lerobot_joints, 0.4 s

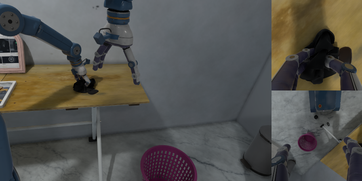R joints 170 -12 95 12 -74 -91, 496 -160 1066, 0 0 -100, 0 100 0, 126, tips 0 -75 146, 12 74 147, -12 74 147. L joints 115 1 62 2 -36 83, 731 228 768, 28 -2 -96, -8 -100 0, 3, tips 0 15 142, 12 -6 146, -12 -4 143. Torso joints 597. Camera 89 -451 1316, 75 40 -53, 52 -85 10
{"right_j1.pos": 169.5, "right_j2.pos": -11.6, "right_j3.pos": 94.8, "right_j4.pos": 11.8, "right_j5.pos": -73.8, "right_j6.pos": -90.8, "right_grip.pos": 100, "right_thumb_x.pos": 0.0, "right_thumb_y.pos": -74.9, "right_thumb_z.pos": 145.6, "right_index_x.pos": 11.5, "right_index_y.pos": 73.6, "right_index_z.pos": 146.7, "right_middle_x.pos": -11.5, "right_middle_y.pos": 73.6, "right_middle_z.pos": 146.7, "left_j1.pos": 115.4, "left_j2.pos": 1.0, "left_j3.pos": 61.8, "left_j4.pos": 2.0, "left_j5.pos": -36.5, "left_j6.pos": 83.0, "left_grip.pos": 3, "left_thumb_x.pos": 0.0, "left_thumb_y.pos": 15.3, "left_thumb_z.pos": 142.4, "left_index_x.pos": 11.5, "left_index_y.pos": -5.7, "left_index_z.pos": 145.6, "left_middle_x.pos": -11.5, "left_middle_y.pos": -4.5, "left_middle_z.pos": 142.6, "t1.pos": 597.0}

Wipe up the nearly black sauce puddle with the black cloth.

{"right_j1.pos": 169.4, "right_j2.pos": -11.6, "right_j3.pos": 94.7, "right_j4.pos": 11.8, "right_j5.pos": -73.8, "right_j6.pos": -90.8, "right_grip.pos": 100, "right_thumb_x.pos": 0.0, "right_thumb_y.pos": -74.9, "right_thumb_z.pos": 145.6, "right_index_x.pos": 11.5, "right_index_y.pos": 73.6, "right_index_z.pos": 146.8, "right_middle_x.pos": -11.5, "right_middle_y.pos": 73.6, "right_middle_z.pos": 146.8, "left_j1.pos": 114.6, "left_j2.pos": 0.4, "left_j3.pos": 60.8, "left_j4.pos": 2.1, "left_j5.pos": -36.7, "left_j6.pos": 83.4, "left_grip.pos": 0, "left_thumb_x.pos": 0.0, "left_thumb_y.pos": -11.5, "left_thumb_z.pos": 127.4, "left_index_x.pos": 11.5, "left_index_y.pos": 20.4, "left_index_z.pos": 130.5, "left_middle_x.pos": -11.5, "left_middle_y.pos": 11.0, "left_middle_z.pos": 133.9, "t1.pos": 596.9}
